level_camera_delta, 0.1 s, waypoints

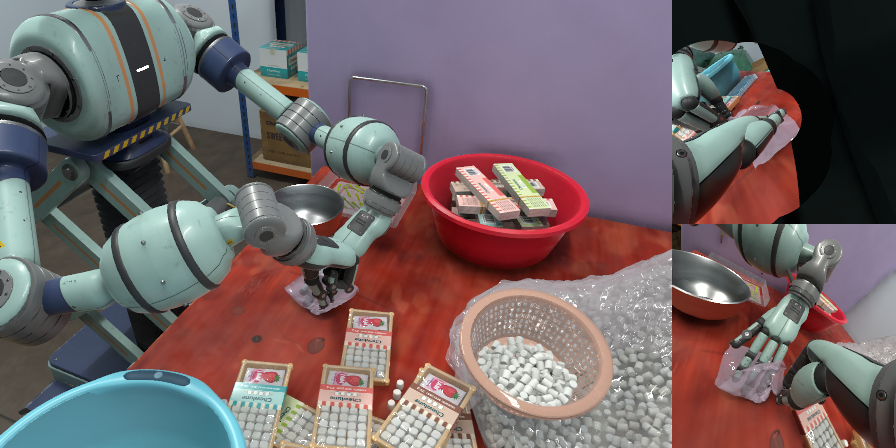R -15 528 592, 0 100 -1, 82 0 57, 0, tips 13 41 125, 16 52 126, 6 45 63, -10 43 56. L 21 578 706, 1 100 8, 72 -6 69, 28, tips 55 -104 75, 26 -141 100, 5 -152 102, -18 -145 97. Camera 575, 0 55 83, 100 0 0

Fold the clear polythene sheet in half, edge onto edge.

R500500500500500500522t502480500i499521500m500499508r500497510 L500504501502500498496t501501500i500498497m500506507r500501501
